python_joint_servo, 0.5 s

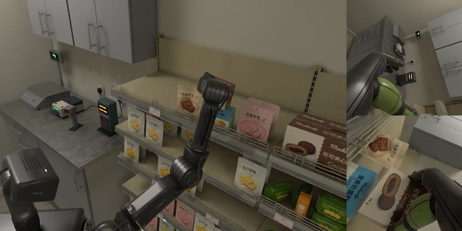R joints 134 56 -37 54 52 -99 -89, 394 -619 1574, 63 -69 -35, 74 67 1, 90, tips 16 -7 125, 21 98 125, 4 98 126, -12 99 121, -28 95 107. L joints 50 72 37 140 87 -96 145, 298 303 1439, 72 -68 12, -68 -67 28, 96, tips 15 12 123, 21 -106 124, 4 -106 125, -13 -107 122, -28 -104 102. Torso joints 477. Camera -563 -371 1991, 88 -7 -48, -8 -100 1
right.servo_j([2.337, 0.978, -0.645, 0.941, 0.905, -1.728, -1.555])
right.gripper.move(0.090)
right.move_thumb(0.016, -0.007, 0.125)
right.move_index(0.021, 0.098, 0.125)
right.move_middle(0.004, 0.098, 0.126)
right.move_ring(-0.012, 0.099, 0.121)
right.move_little(-0.028, 0.095, 0.107)
left.servo_j([0.870, 1.248, 0.649, 2.443, 1.511, -1.682, 2.539])
left.gripper.move(0.096)
left.move_thumb(0.015, 0.012, 0.123)
left.move_index(0.021, -0.106, 0.124)
left.move_middle(0.004, -0.106, 0.125)
left.move_ring(-0.013, -0.107, 0.122)
left.move_little(-0.028, -0.104, 0.102)
torso.move(0.477)

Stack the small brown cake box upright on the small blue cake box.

right.servo_j([2.366, 0.933, -0.665, 0.746, 0.864, -1.608, -1.671])
right.gripper.move(0.076)
right.move_thumb(0.015, 0.012, 0.127)
right.move_index(0.021, 0.088, 0.127)
right.move_middle(0.004, 0.092, 0.126)
right.move_ring(-0.012, 0.097, 0.122)
right.move_little(-0.028, 0.094, 0.108)
